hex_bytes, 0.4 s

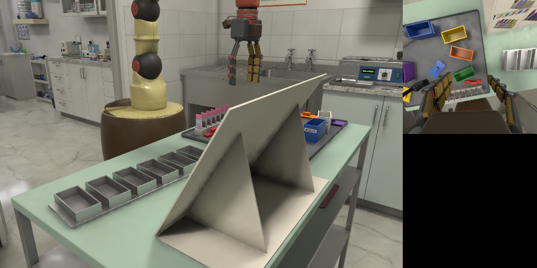R 133 142 958, -2 100 0, -72 -1 -70, 92. Base. Camera 1226, 0 32 95, 100 0 0

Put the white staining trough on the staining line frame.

98C3FA7F680E808B9F83A800800800
